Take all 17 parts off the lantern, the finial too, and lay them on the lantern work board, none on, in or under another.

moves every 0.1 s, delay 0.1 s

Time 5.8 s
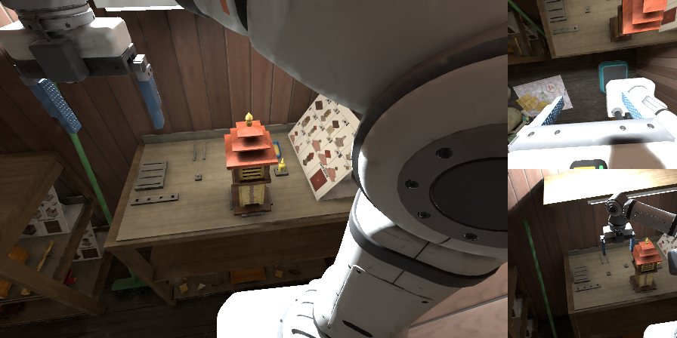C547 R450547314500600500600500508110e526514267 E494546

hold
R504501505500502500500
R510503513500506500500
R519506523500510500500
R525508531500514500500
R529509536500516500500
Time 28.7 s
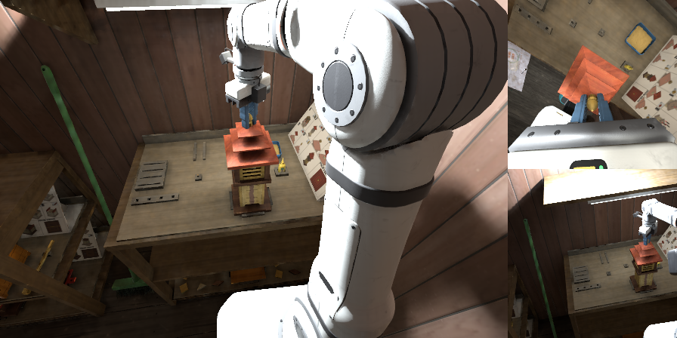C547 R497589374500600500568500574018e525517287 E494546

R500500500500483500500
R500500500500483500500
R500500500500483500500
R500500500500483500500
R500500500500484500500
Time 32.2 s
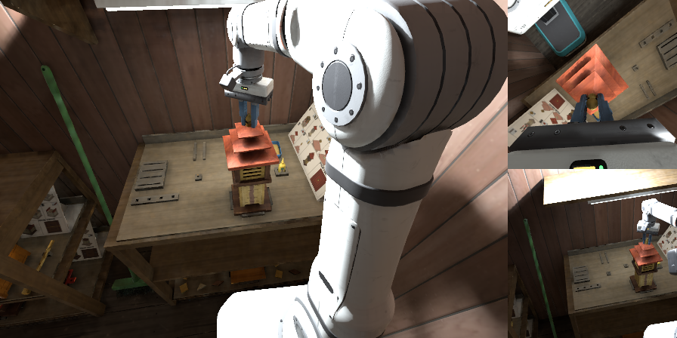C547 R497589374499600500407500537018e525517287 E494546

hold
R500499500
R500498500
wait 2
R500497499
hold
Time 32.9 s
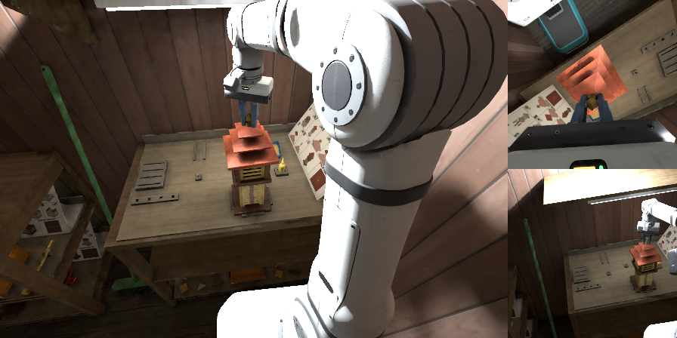C547 R497589374500600500405500531018e525517287 E494546

R500497500
R500497500
hold
R500497499
hold
R500497500
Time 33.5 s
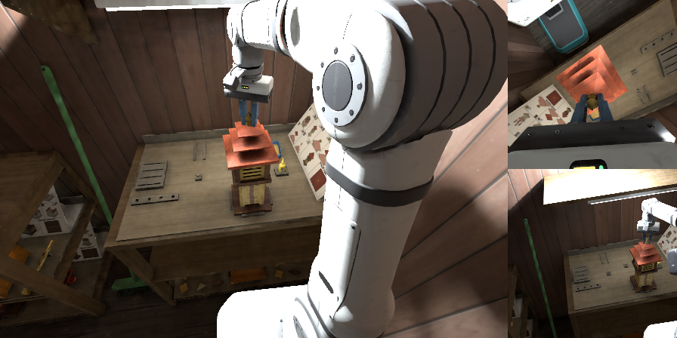C547 R497588374500600500405500531018e525517287 E494546

hold
hold
R501498499
hold
hold
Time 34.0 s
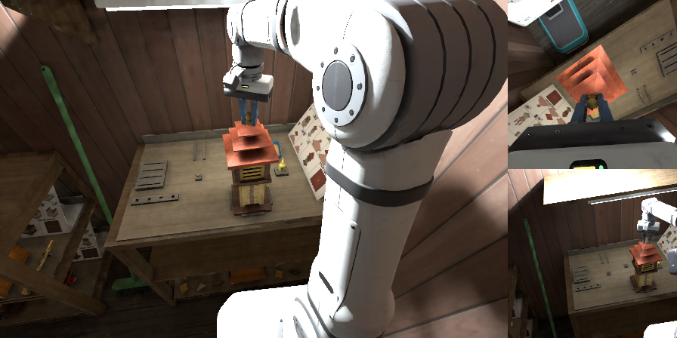C547 R497588374500600500405500531018e525517287 E494546

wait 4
R500499499
R500500499
R500501500
R500501500
R500501500
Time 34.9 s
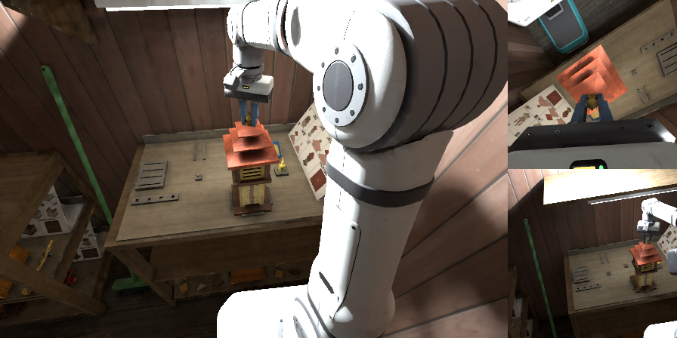C547 R497588374499600500405500531018e525517287 E494546

hold
R500500499
hold
hold
R500500500500500500514
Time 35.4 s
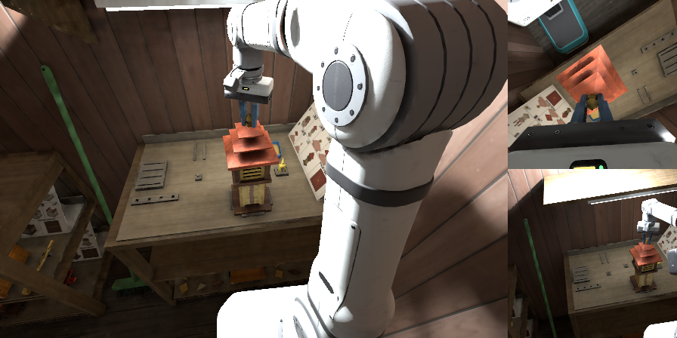C547 R497589374500600500405500532018e525517287 E494546

R500500500500500500511
hold
hold
hold
hold
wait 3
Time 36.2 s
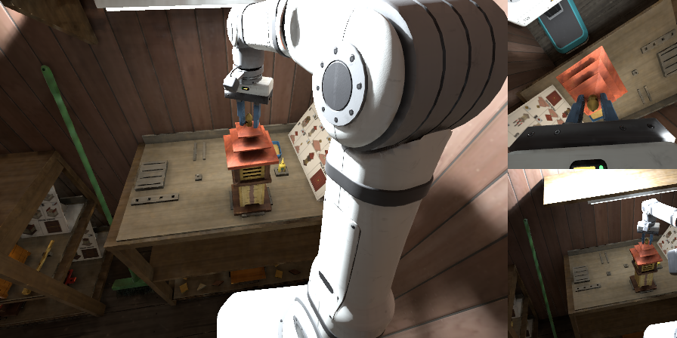C547 R497589374500600500405500531029e525517287 E494546

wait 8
R500499500500504500500
R500499500500515500500
R500500500500526500500
R500500500500532500500
R500500500500533500500
R501500500500533500500
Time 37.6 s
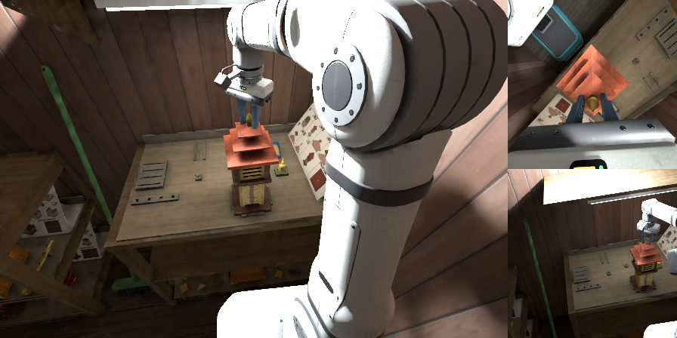C547 R497589374499600500419500559029e525517287 E494546

R501500500500533500500
R500500500500533500500
R499499500500533500500
R499500500500532500500
R500500500500532500500
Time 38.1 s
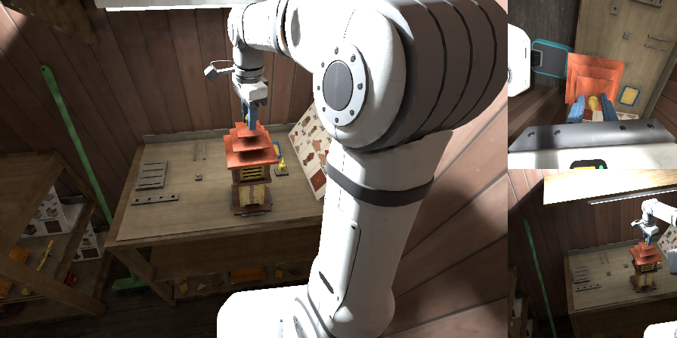C547 R497589375499600500465500594029e525517287 E494546

R500500499499533500500
R500499499499533500500
R500500500500533500500
R501500501500533500500
R501500500500532500500
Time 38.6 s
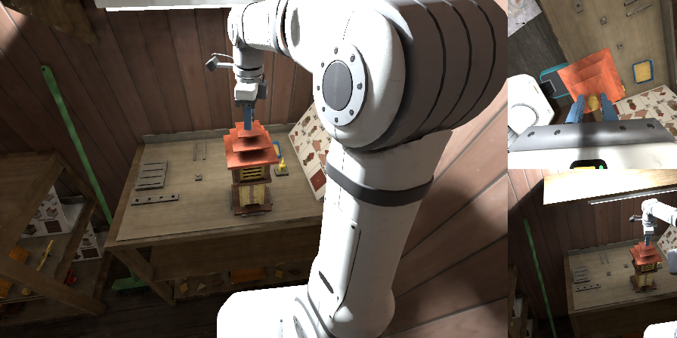C547 R497589374499600500522500597029e525517287 E494546

R500500500500532500500
R500500500500533500500
R500499500500533500500
R500499500500533500500
R499500499500532500500
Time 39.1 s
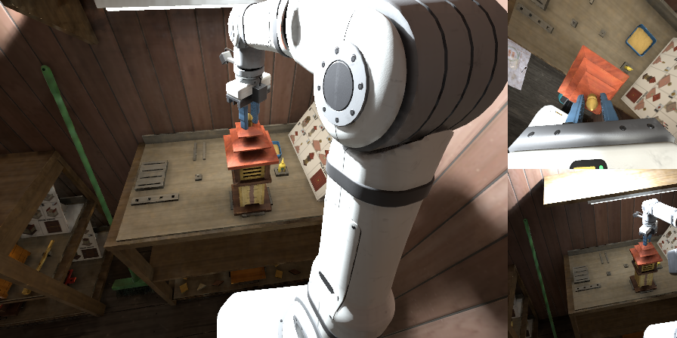C547 R497589375499600500572500569029e526517287 E494546

R499500499500532500500
R500500500500533500500
R501500500499533500500
R501500500499533500500
R500500500500533500500
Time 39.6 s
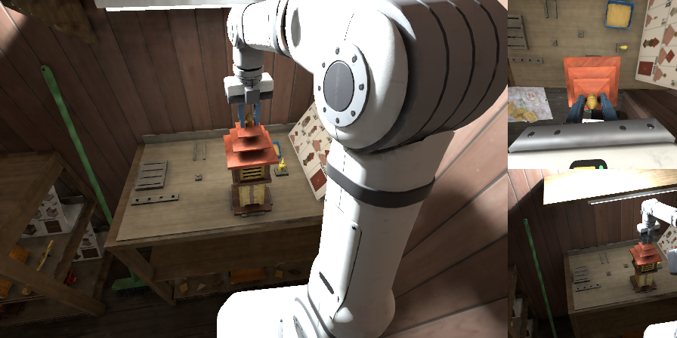C547 R497589374500600500598500518029e526517287 E494546

R500499500500533500500
R500499500500528500500
R500500501500517500500
hold
hold
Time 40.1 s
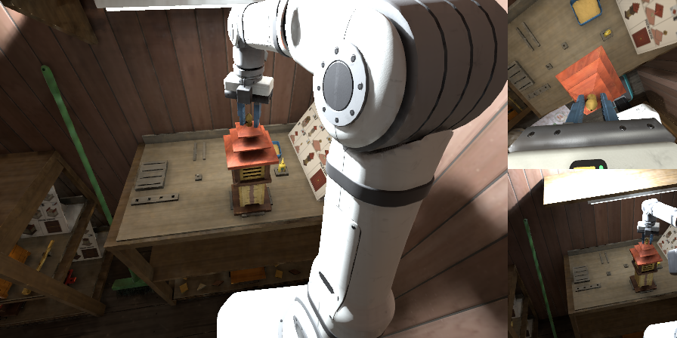C547 R497589374500600500595500469029e525517287 E494546

hold
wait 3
R500500499500500500495
hold
hold
R500499500500500500495
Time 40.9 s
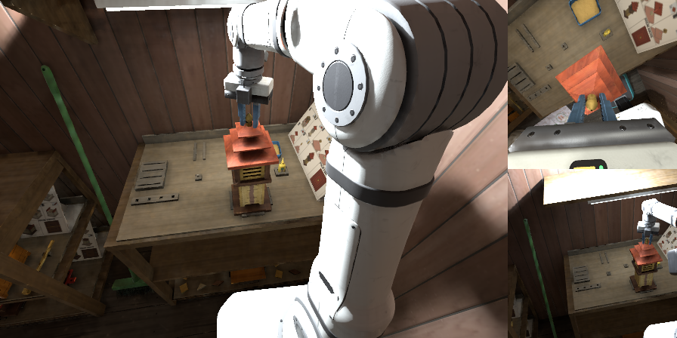C547 R497589374500600500595500469024e525517287 E494546

hold
R500500500500500500495
hold
R500500500500500500495
hold
R501500500500500500495
hold
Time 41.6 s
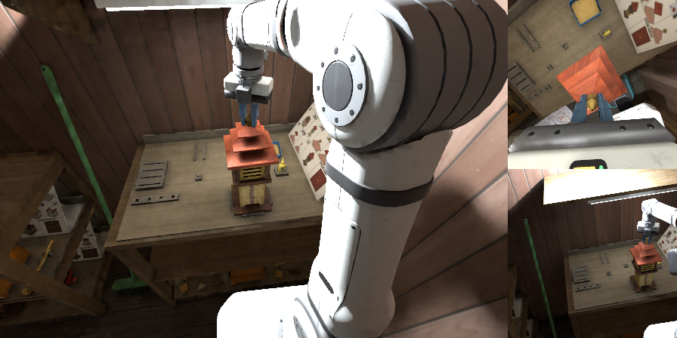C547 R497589374500600500595500469018e525517287 E494546

hold
hold
R500500500500500500504
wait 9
R500500500500495500500
R500500500500480500500
R500500500500466500500
R500500499500459500500
